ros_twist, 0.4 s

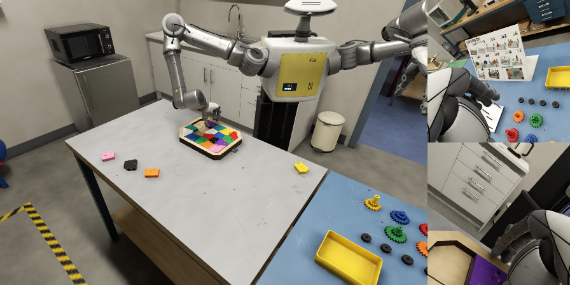R 109 -428 899, -11 10 -99, -70 70 15, 48, tips 13 19 134, 26 83 136, 7 83 136, -11 45 66. L 616 117 1239, 0 0 -100, -100 0 0, 104, tips 9 10 133, 25 -112 135, 7 -113 135, -11 -113 131. Base. Camera 1199 -510 1543, -81 7 -58, 9 100 0

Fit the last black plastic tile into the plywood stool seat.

right_twist: {linear: {x: 0.091, y: -0.130, z: 0.072}, angular: {x: 0.06, y: -0.12, z: 0.84}}
right_gripper: {position: 0.047}
right_thumb: {thumb_x: 0.000, thumb_y: 0.000, thumb_z: 0.000}
right_index: {index_x: 0.000, index_y: 0.000, index_z: 0.000}
right_middle: {middle_x: 0.000, middle_y: 0.000, middle_z: 0.000}
right_ring: {ring_x: 0.000, ring_y: -0.002, ring_z: 0.007}
left_twist: {linear: {x: -0.001, y: 0.000, z: 0.000}, angular: {x: 0.00, y: 0.00, z: 0.00}}
left_gripper: {position: 0.104}
left_thumb: {thumb_x: 0.000, thumb_y: 0.000, thumb_z: 0.000}
left_index: {index_x: 0.000, index_y: 0.000, index_z: 0.000}
left_middle: {middle_x: 0.000, middle_y: 0.000, middle_z: 0.000}
left_ring: {ring_x: 0.000, ring_y: 0.000, ring_z: 0.000}
cmd_vel: {linear: {x: 0.000, y: 0.000}, angular: {z: 0.000}}
